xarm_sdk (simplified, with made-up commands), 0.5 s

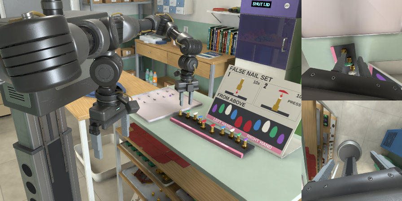R 362 -136 1097, 0 0 -100, 0 -100 0, 110. L 305 539 935, 0 -1 -100, 68 73 -1, 37. Base. Camera 754 -617 1489, -45 80 -40, 87 49 -1
right.set_servo_cartesian([362.4, -135.7, 1097.0, -180.0, 0.1, 0.0])
right.set_gripper_position(850)
left.set_servo_cartesian([304.6, 538.8, 934.8, -179.7, 0.1, 137.1])
left.set_gripper_position(288)
base.move(0.0, 0.0, 0.0)

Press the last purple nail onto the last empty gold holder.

right.set_servo_cartesian([361.9, -135.4, 1097.2, -180.0, 0.0, 0.0])
left.set_servo_cartesian([227.0, 624.0, 936.5, -179.9, 0.0, 98.9])
left.set_gripper_position(273)
base.move(0.2, 0.0, 0.0)
